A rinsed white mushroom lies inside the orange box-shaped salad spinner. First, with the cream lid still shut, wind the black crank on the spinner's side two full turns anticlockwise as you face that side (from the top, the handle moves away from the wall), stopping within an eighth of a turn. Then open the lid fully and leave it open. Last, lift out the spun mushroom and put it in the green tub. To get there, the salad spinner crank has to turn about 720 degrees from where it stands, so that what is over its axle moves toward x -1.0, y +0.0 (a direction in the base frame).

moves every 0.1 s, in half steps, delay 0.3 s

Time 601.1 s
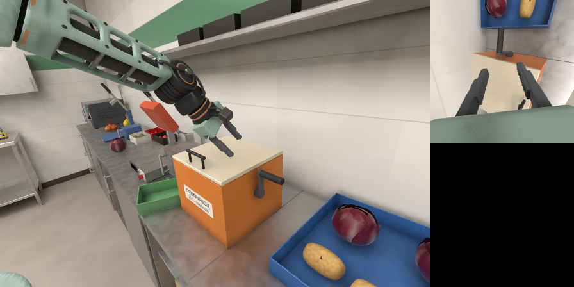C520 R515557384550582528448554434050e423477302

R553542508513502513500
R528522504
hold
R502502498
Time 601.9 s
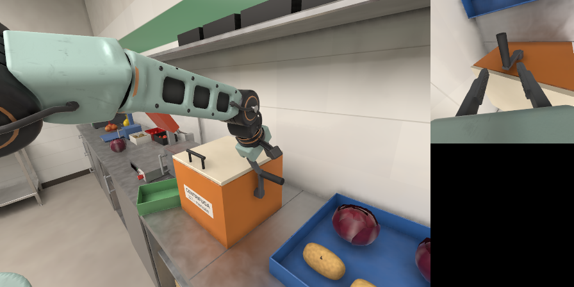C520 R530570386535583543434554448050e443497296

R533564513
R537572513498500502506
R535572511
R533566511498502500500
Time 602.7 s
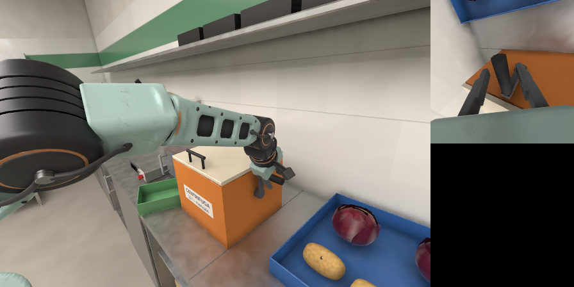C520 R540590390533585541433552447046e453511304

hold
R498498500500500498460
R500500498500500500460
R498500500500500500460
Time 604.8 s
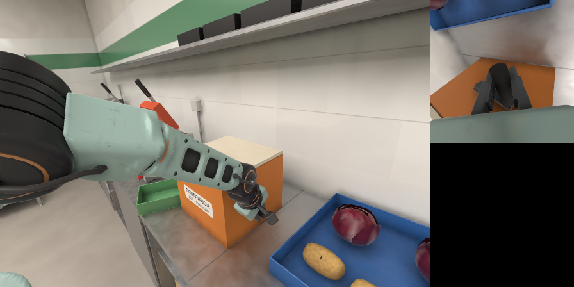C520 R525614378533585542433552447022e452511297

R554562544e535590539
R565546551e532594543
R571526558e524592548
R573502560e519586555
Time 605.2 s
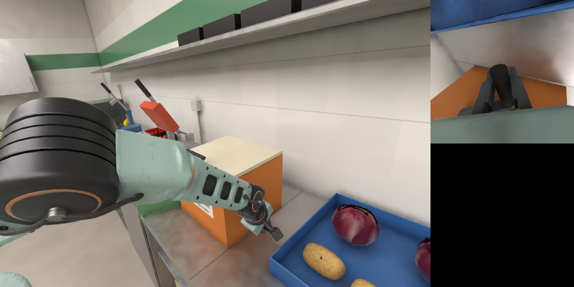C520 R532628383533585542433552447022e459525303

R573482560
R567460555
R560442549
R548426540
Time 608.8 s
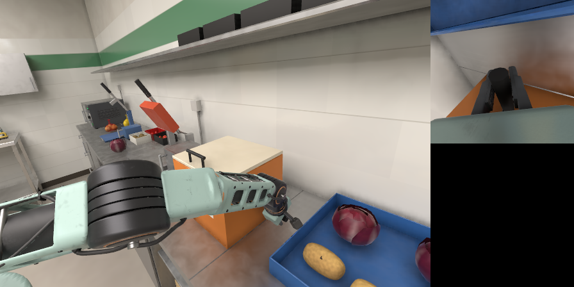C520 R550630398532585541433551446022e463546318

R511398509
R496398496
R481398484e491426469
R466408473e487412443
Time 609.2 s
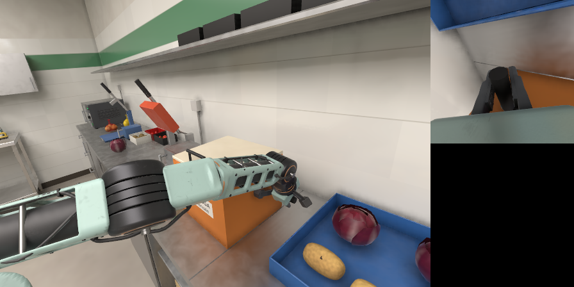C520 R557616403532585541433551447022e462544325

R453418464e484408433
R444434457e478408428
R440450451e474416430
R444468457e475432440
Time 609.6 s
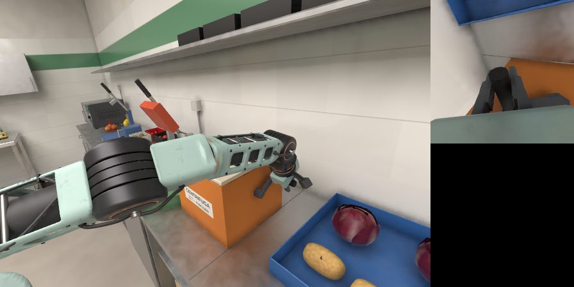C520 R553600400533585542433552447022e460530316

R453482464
R472492478
hold
R496498496
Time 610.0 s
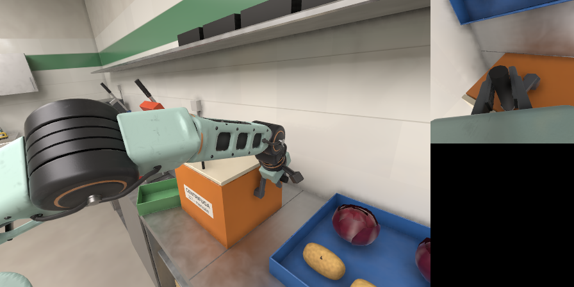C520 R544593392533585542433552447022e456517305

hold
hold
R498498498500500500529
hold
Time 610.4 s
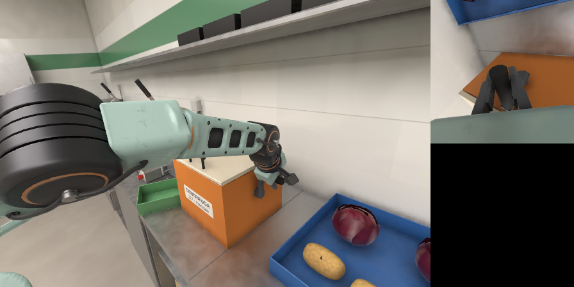C520 R541592391533585541433552447021e455515303

hold
R498498498
hold
hold
R496488494
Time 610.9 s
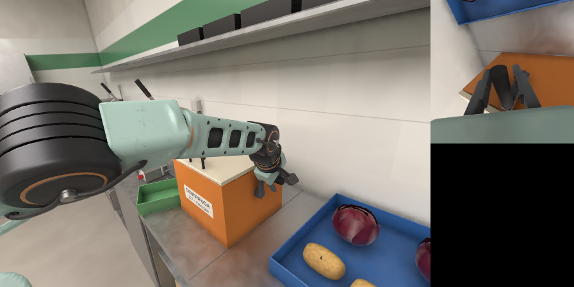C520 R541592390533585541433552447050e455515303

R489470487500502498500
R478444474501502494500
R465422463503502490500
R448414458505502490500
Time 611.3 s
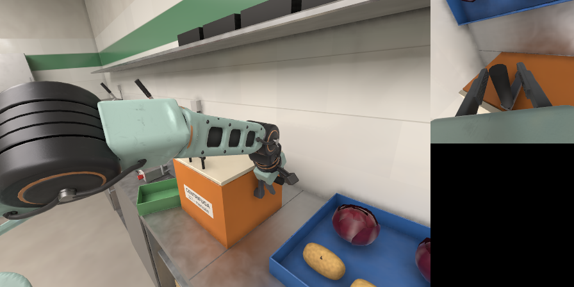C520 R541590390533585541433552447050e454513302

R427422462505502490500
R409436470505502490500
R396448477505502490500
R390456481505502490500
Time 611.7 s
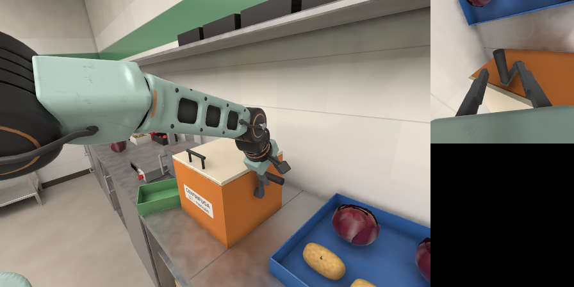C520 R532576383540581543436558450050e444498294

R388462485503502492500
R387468496503504490500
R386478510505504490500
R400488523505502490500
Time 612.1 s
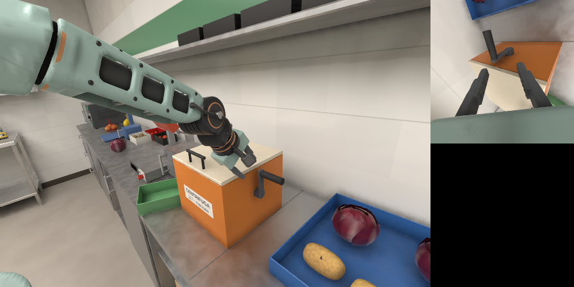C520 R512567379546577545440564452050e425479291

R426496524
R452502522502500496500
R462506521
R460504524502502496500
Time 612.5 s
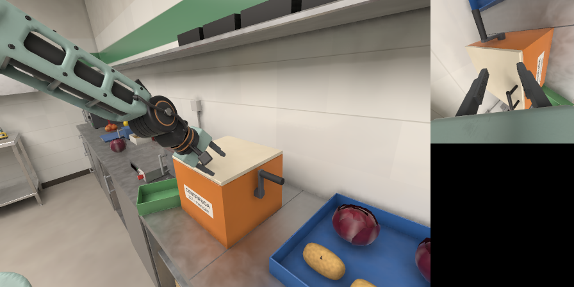C520 R493564382552572546443569455050e406467301

R460504524502502496500
R464504521
R469504519502500496500
R471504517
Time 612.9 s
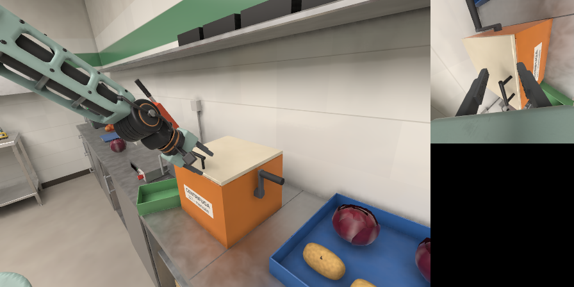C520 R486565386554571546444571456050e397463311

R470502521502500496500
R470502521502502496500
R471502518
R466504523502502496500
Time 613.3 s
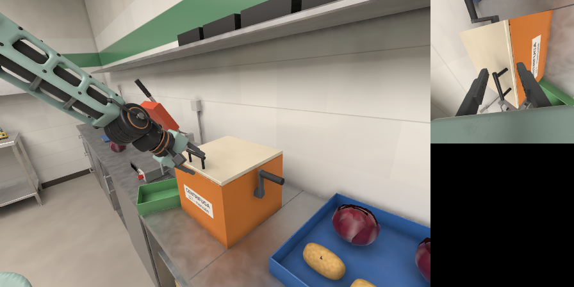C520 R480566389555569547446572457050e390462318

R460506525e468498529
R454508530501500494500e468500529
R455508532501502494500e470500527
R467518535501502494500e481506538
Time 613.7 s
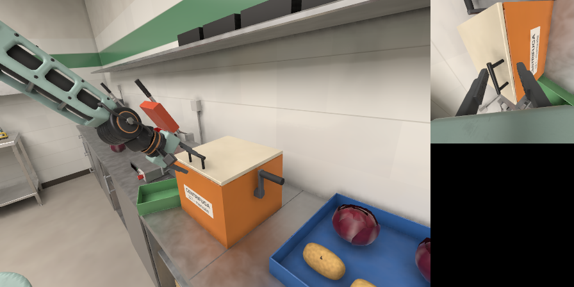C520 R474567393557567547447574459050e384462325

R481528540502502496500e496514550
R503538540
R523540538
R531538530
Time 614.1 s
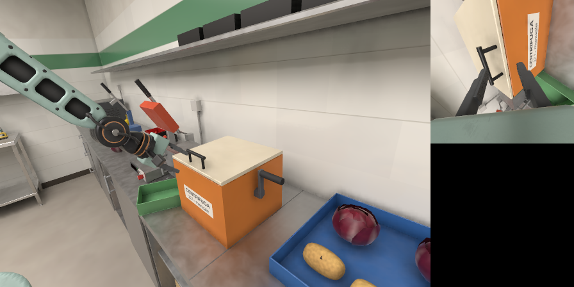C520 R468570400560565547449576460050e380463331

R530532526
R524508518
R517482513502500498500
R515454511504500496500
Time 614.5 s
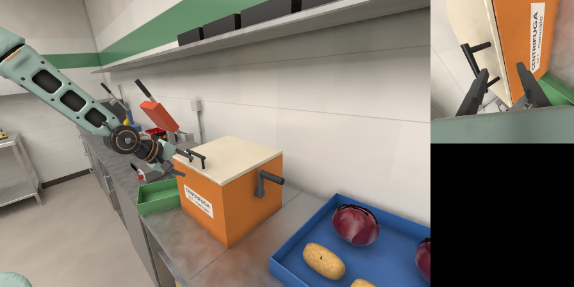C520 R473577406560564547449576460050e386467341

R515438511505500494500
R521420516507500491500
R530408524509500489500
R539398531509500489500
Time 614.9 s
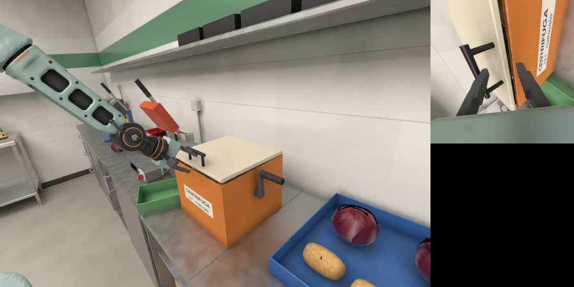C520 R475571409561563548451578461049e385467340

R547394536509500487500
R554396544509500487500
R560398547511500487500
R565406553509500489500
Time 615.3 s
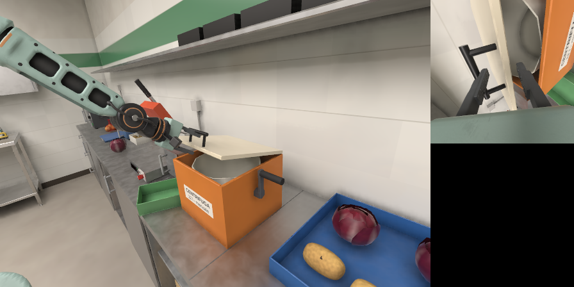C520 R482554413565556551456583465050e382464336

R569412554509500489500
R571420556509500489500
R571426558511500487500
R567428553511500485500
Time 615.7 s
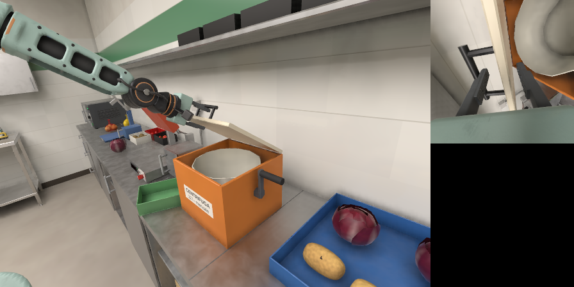C520 R493536423569548554463588470050e385466338

R558430545513500483500
R549424538515500483500
R545424534515500483500
R547426536514500481500
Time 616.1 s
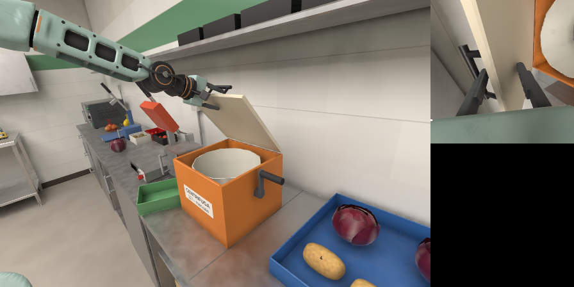C520 R506523433573538557470592476051e392470343

R552436542514500481500
R556450547515500483500
R560462549515500483500
R558474545513500485500
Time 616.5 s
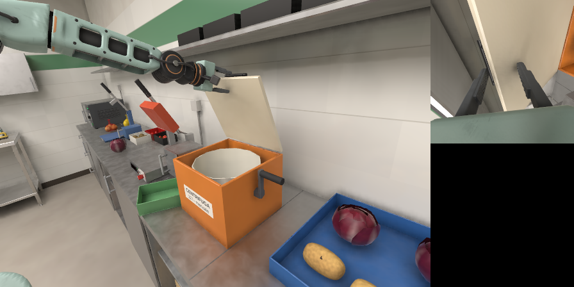C520 R515510440576525560481597484051e397474348

R556482543513500485500
R549488538511500487500
R543494532509500487500
R534496527507500489500
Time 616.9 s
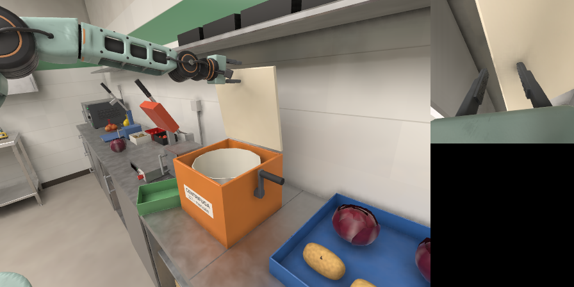C520 R526505449578512561490599493051e405482355

R528498522505500492500
R519498516
R513500511504500498500
R506500505
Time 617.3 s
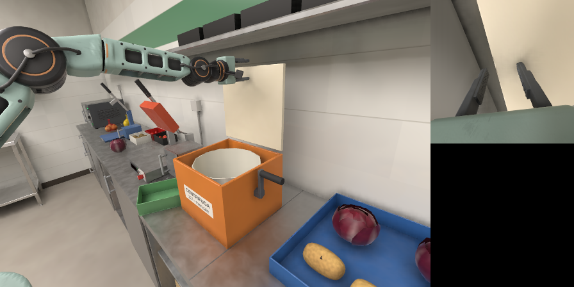C520 R533504455579504562497600498050e411490361

hold
hold
R500498500
hold
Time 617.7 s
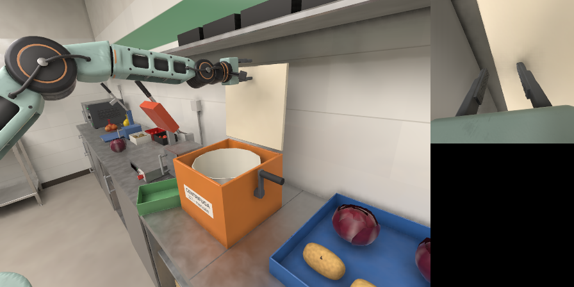C520 R535504456579502562498600499050e413492362

hold
R487506489e493484487
R470514474e476466478
R456526460510506519500
R454536456524512548512
R458548455534520569500
R464556453539528575500
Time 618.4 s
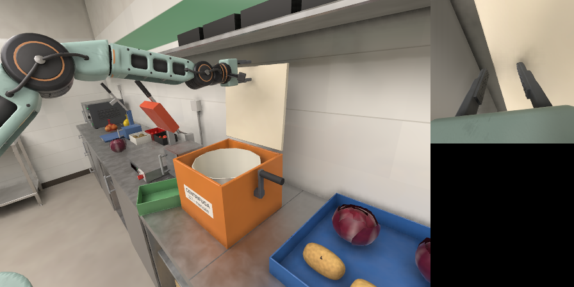C520 R532506453579502562498600500050e409488360

R468562453539534575500
R470566456540538573500
R478568458540544571500
R484572457540548567500
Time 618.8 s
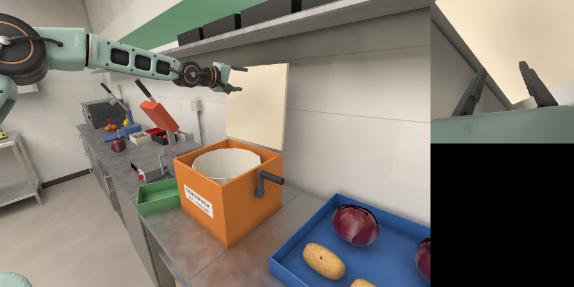C520 R525515445581523553459588523062e398482360

R487574461538554563500
R489574461535558561500
R490574459533562557500
R490574459531566556500
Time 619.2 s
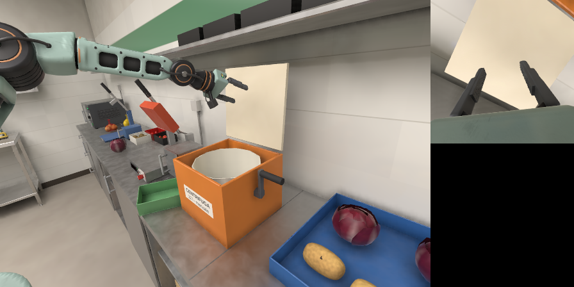C520 R521528437578547540438553557062e390487370

R489574461531570552500
R488572459528574548500
R488572459526576542500
R486572459521578538500
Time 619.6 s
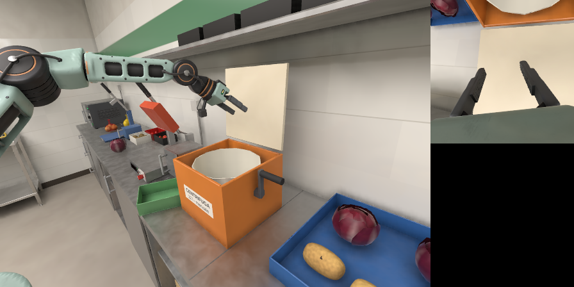C520 R519542430569569523455516588062e390498380

R486572459519582535500
R486570459515584533500
R486568459513586529500e553568514
R484568459508588525500
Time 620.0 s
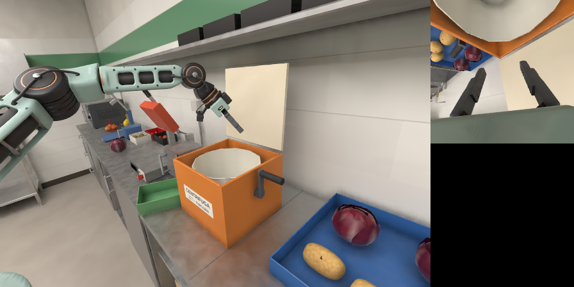C520 R516556422555583504501494600063e396509385

R484568459504590520500
R485568461501590516500
R485568463497588512500
R485568469493584511500
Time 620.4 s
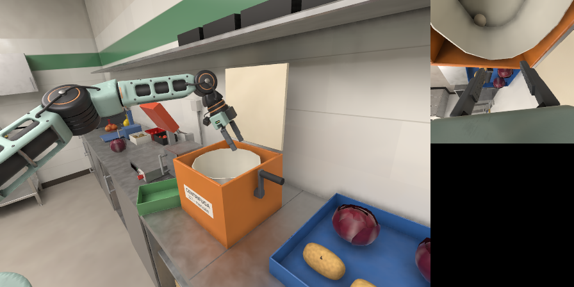C520 R514569415536592485555492583063e407521387

R488578475493562507500
R494592480e517556507
R495602488500510500500e492550523
R497606494500502500500
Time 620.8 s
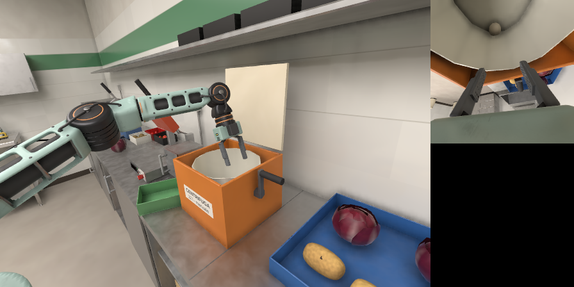C520 R511582408515593468591499541062e419533384

R500606496
R500604496
R500590498
R500572500
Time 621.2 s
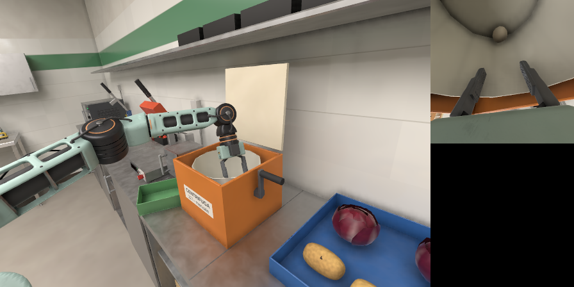C520 R510601406511593466594501533063e418543388

R502546498
hold
R500504500
hold
